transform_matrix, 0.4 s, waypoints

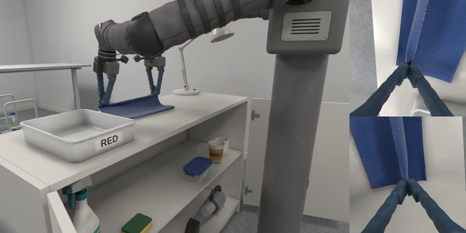R 584 -133 852, 0 0 -100, 94 -34 0, 3. L 678 126 852, 23 -9 -97, -91 33 -24, 0. Camera 84 878 1035, 36 -90 -26, -93 -37 0
right matrix: 0.340 0.941 -0.004 0.584 0.941 -0.340 0.001 -0.133 0.000 -0.004 -1.000 0.852; gripper: 0.003
left matrix: -0.344 -0.911 0.228 0.678 -0.939 0.333 -0.086 0.126 0.003 -0.244 -0.970 0.852; gripper: 0.000

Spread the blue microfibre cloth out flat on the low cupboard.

right matrix: 0.338 0.941 -0.002 0.603 0.941 -0.338 0.002 -0.140 0.001 -0.003 -1.000 0.816; gripper: 0.000
left matrix: -0.344 -0.911 0.228 0.694 -0.939 0.333 -0.086 0.121 0.003 -0.244 -0.970 0.816
